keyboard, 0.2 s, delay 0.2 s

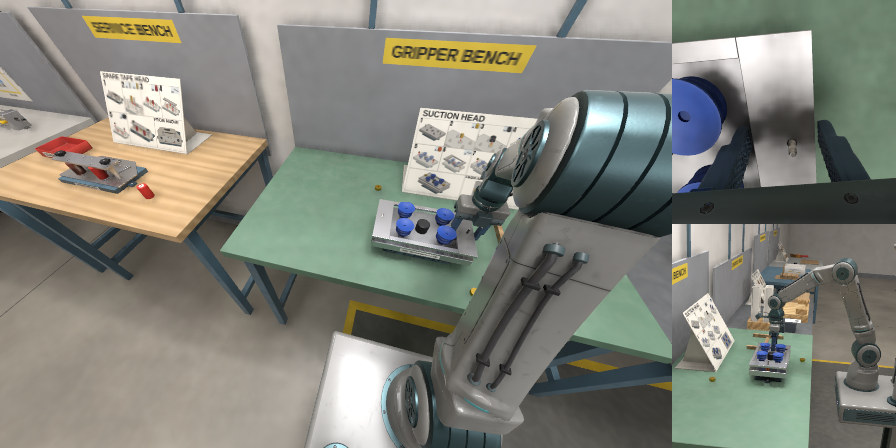R 371 505 407, 0 100 0, 97 0 -26, 56. Base. Head 14 49. Camera 589, 0 75 66, 100 0 0

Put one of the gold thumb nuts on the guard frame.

> r11 x1
